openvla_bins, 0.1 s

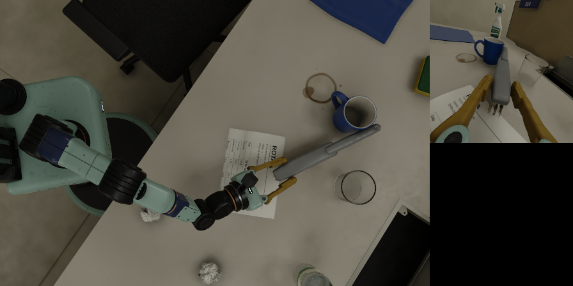R 164 68 924, 87 -40 29, 44 89 -10, 35. Camera 1000, -1 -11 -99

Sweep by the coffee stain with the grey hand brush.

132 128 128 128 127 118 1
